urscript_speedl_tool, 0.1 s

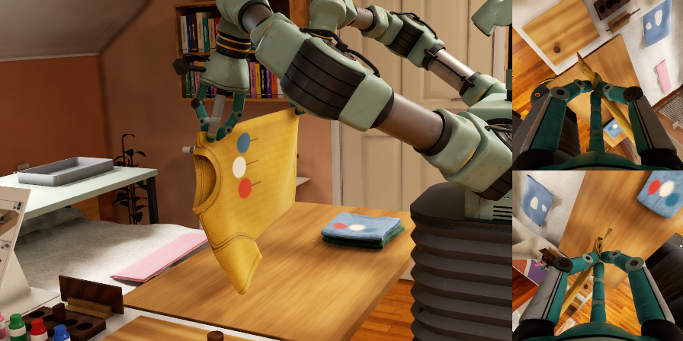R 92 161 1451, -30 94 17, 82 35 -46, 6, tips 0 -7 145, 10 8 147, -10 8 147. L -91 162 1120, -30 94 17, -82 -35 45, 7, tips 0 7 145, 11 -9 147, -10 -9 147. Base. Camera 558, -1 21 98, 100 5 0

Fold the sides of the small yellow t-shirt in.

speedl(in_tool([0.000, 0.000, 0.000, 0.00, 0.00, 0.00]), a=5) # right
rq_move(255) # right
set_thumb([0.000, 0.000, 0.000]) # right
set_index([0.000, 0.000, 0.000]) # right
set_middle([0.000, 0.000, 0.000]) # right
speedl(in_tool([0.000, 0.000, 0.000, 0.00, 0.00, 0.00]), a=5) # left
rq_move(255) # left
set_thumb([0.000, 0.000, 0.000]) # left
set_index([0.000, 0.000, 0.000]) # left
set_middle([0.000, 0.000, 0.000]) # left
set_base([0.000, 0.000, 0.00])
